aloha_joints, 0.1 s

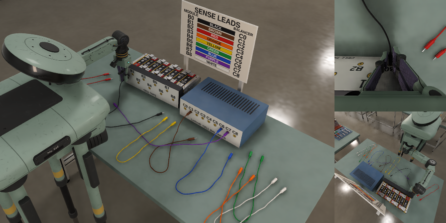R joints -77 100 83 85 -99 -98 -14, 696 314 56, 0 0 -100, -7 100 0, 10. Torso joints 564. Base. Camera -273 -847 1138, 56 49 -67, 66 -75 0
[-1.345, 1.740, 1.445, 1.485, -1.731, -1.710, -0.237, 0.08, 0.564, 0.000, 0.000, 0.000]

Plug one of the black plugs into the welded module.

[-1.345, 1.740, 1.445, 1.485, -1.731, -1.710, -0.237, 0.20, 0.564, 0.000, 0.000, 0.000]
